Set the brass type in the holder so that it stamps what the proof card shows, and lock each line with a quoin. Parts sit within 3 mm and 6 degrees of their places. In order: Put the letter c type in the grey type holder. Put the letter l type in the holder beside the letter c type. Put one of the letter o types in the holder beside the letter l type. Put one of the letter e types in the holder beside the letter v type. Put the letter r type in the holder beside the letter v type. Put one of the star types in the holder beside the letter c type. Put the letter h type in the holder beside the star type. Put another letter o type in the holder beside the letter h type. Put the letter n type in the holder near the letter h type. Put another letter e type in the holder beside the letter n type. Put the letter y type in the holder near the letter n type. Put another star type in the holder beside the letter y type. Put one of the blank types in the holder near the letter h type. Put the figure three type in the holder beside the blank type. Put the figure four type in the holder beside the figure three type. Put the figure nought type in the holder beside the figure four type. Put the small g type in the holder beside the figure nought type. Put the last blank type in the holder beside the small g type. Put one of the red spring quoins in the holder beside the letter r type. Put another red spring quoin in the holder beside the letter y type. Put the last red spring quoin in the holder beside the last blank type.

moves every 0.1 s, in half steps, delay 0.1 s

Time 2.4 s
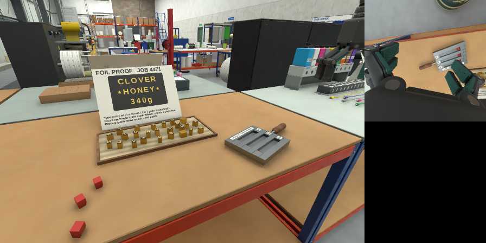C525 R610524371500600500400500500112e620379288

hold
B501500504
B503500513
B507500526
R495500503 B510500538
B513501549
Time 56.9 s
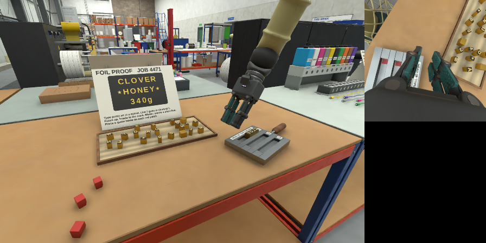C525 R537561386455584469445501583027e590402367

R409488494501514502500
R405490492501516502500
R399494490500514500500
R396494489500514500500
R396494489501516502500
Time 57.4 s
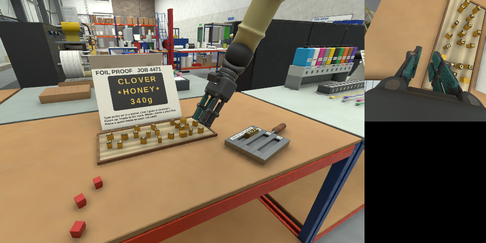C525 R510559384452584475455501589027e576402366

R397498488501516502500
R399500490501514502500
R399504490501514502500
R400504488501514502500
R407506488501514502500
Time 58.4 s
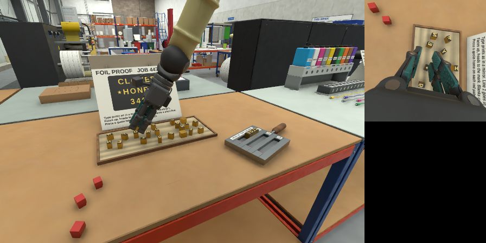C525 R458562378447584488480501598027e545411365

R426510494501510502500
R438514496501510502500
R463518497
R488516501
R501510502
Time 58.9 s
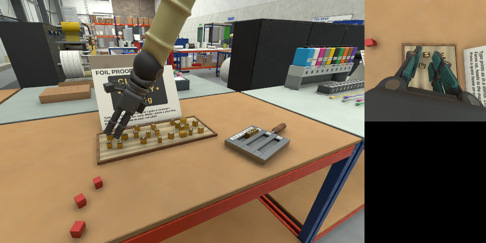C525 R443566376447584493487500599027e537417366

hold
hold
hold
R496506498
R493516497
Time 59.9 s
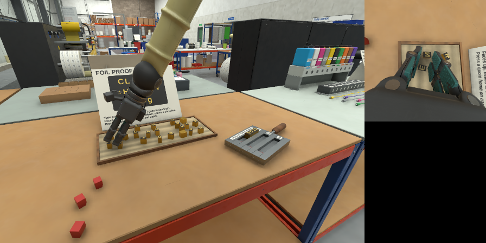C525 R442573376446584493487500599027e538424372

hold
R499500498
hold
hold
R500500500500500500486
hold
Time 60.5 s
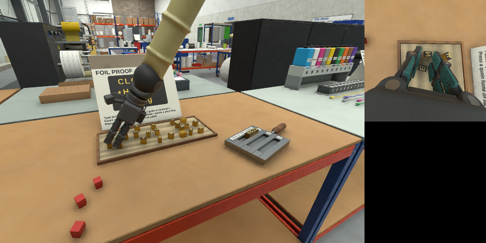C525 R442574376446584493487500599027e539425373

hold
hold
hold
R499490498
R499478498500500500490
R500460500
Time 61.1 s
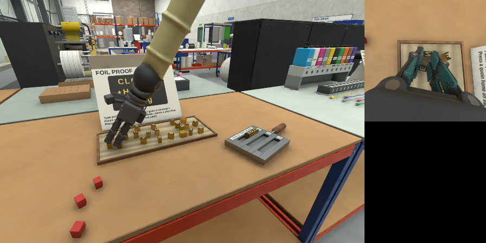C525 R442573376446584493487500599020e539424372

R504450499
R527458500499496498500
R553476501499492498500
R567482503500492500500
R574484506500490500500
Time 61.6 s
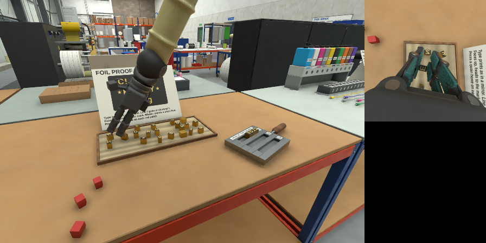C525 R447563376447584491484500599020e540413365

R576486506500488500500
R581488506500486500500
R585490505499486498500e541472492
R590488509499488498500
R594490506499486498500
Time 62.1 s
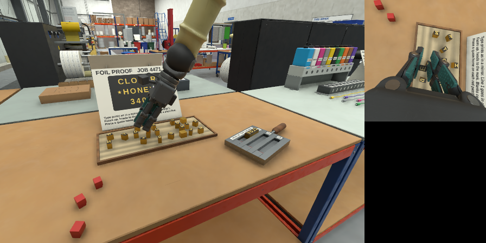C525 R472559378447584485472500596020e559406366

R595490505499486498500
R597494504502486499500
R598498506502486499500
R599500507499486498500
R600502509499484498500
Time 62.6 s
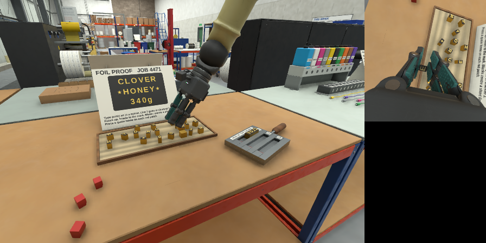C525 R498558380450584479461500592020e576401366

R599504510499484498500
R597506508499486498500
R595508508500486497500
R591508506500486497500
R588508505499486498500
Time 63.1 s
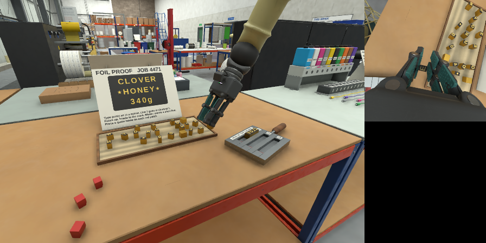C525 R522559382453584472450500587020e587401366

R585508505500488500500
R582510504500488500500
R578510502500488497500
R570512504500490497500
R560516504499490498500
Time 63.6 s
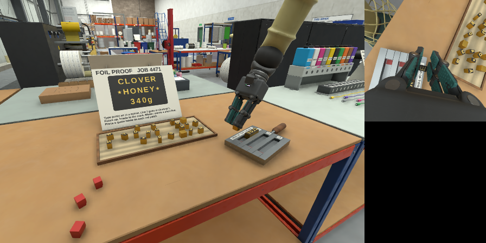C525 R547562384456584467440500580020e599402366

R537524503
R511528502
R498520501502500499500
hold
hold
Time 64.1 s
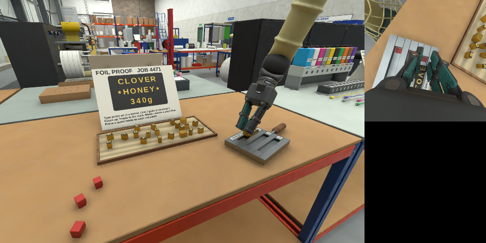C525 R554567385458584465437501578020e601406369

hold
hold
R501504502
R501508502
R502508503
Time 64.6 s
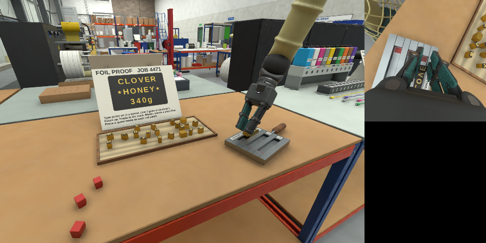C525 R554568385458584465437501578020e601407370

R502508503
R501508502
R500508500
R499506498
R499506498
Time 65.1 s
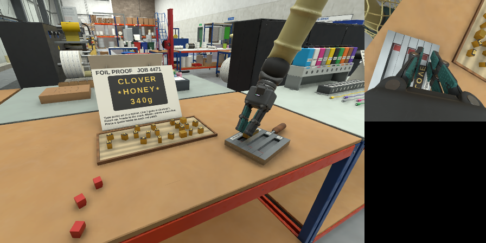C525 R554570385458584465437501578020e601409371

R500506500
R502506499
R502504499500498500500
R502504499
R500504500
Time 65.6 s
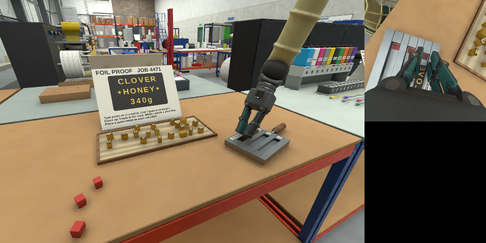C525 R554572386458584465437500577020e602410372

hold
hold
hold
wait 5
R500500500500500500515
R500500500500500500507
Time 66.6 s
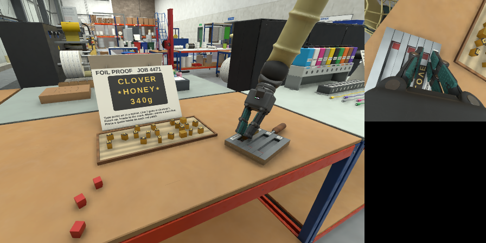C525 R554572386458584465436500577020e602410373

hold
R499500498
hold
hold
R499496498
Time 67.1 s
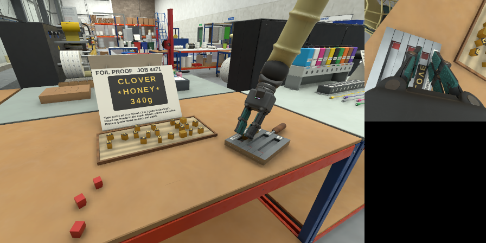C525 R555572386458584465436500577027e602410373

R500490500
R500480500
R499468498
R499466498
R499480498
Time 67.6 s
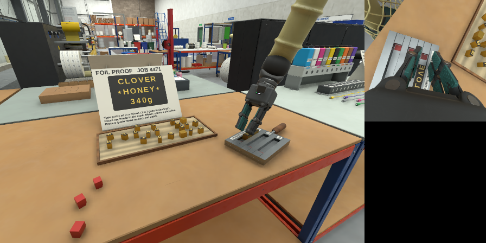C525 R555566386458584465436500577027e601405369

R499494498
hold
hold
R473488500500506500500
R444480504500510500500
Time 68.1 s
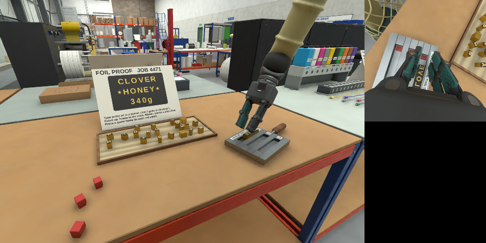C525 R552565386457584466438500578027e600404368

R430480506500512500500
R424484508500514500500
R420486509500516500500
R414486508500516500500
R410486509500518500500
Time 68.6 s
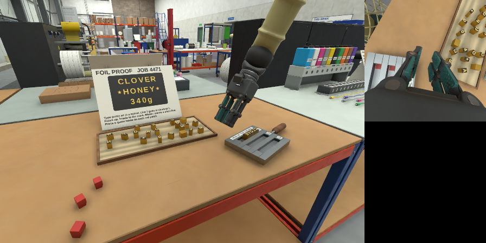C525 R531561388454584471449501586027e589402367

R407488508501518502500
R405492509501518502500
R402496512501518502500
R401498513501520502500
R403500513501520502500
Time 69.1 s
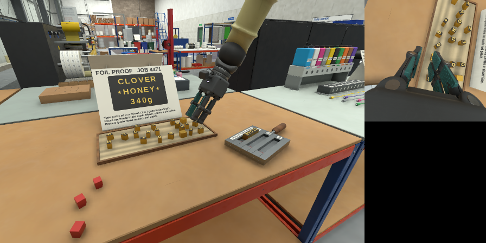C525 R505559391450584480464501593027e576403368

R408502513501518502500
R409508511500518500500
R409510511501518502500
R413510509503518500500
R420510509503516500500
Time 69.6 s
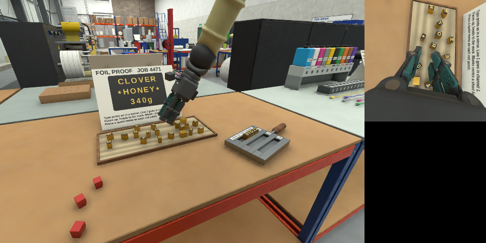C525 R480561393447584488480501598027e561408369

R424512508501514502500
R431516508501514502500
R441516508501512502500
R466518505500508500500
R488516504
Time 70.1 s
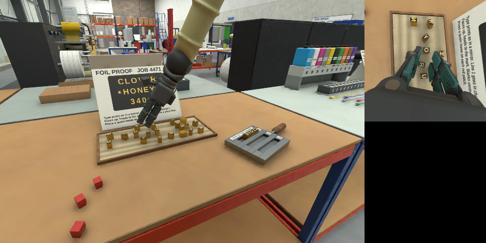C525 R464566395447584494490501600027e550414370

R500510500
R503504500501500502500
hold
hold
R498506494
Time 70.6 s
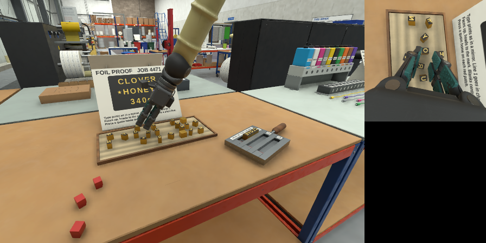C525 R464567395446584495491500600027e552416372

R499514491
R501522494
R500526497
R502524499
R500516500
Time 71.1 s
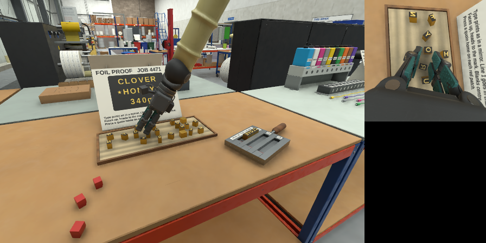C525 R464572394446584495491501600027e553420375

R499508498
R499504498
hold
hold
hold
R500498500500500500486
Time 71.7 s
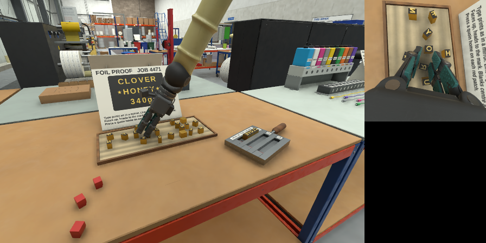C525 R464574394446584495491500600027e554423377

R497496500
R497488500
R499478498
R499462498
R503452498
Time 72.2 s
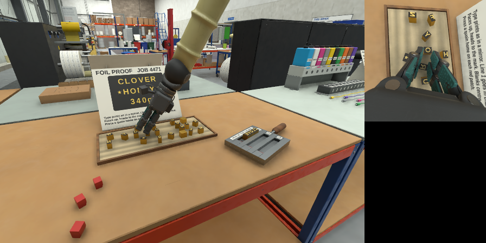C525 R463569394446584495491501600020e553418374

R528458494500494500490
R556470492500488500500
R576478492500486500500
R584480493500484500500
R588482488499482498500
